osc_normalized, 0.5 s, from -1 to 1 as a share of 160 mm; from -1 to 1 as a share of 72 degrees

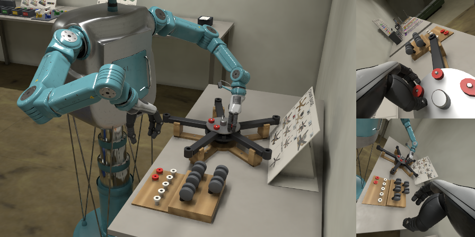R 473 -345 370, 0 0 -100, 26 97 0, 46, tips 15 16 125, 23 77 125, 6 77 126. L 426 302 110, -4 -2 -100, -48 87 0, 37, tips 15 -21 125, 24 -73 126, 6 -72 125. Base. Camera 1126 -1109 941, -51 73 -46, 81 58 2

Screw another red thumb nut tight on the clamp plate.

[0.000, 0.000, 0.000, 0.000, 0.000, 0.000, 0.04, 0.000, 0.000, 0.000, 0.000, 0.000, 0.000, 0.000, 0.000, 0.000, 0.024, -0.025, 0.153, -0.041, -0.062, 0.051, 0.00, -0.002, 0.047, 0.000, -0.005, -0.044, -0.003, 0.000, -0.046, 0.001, 0.000, 0.000, 0.000]
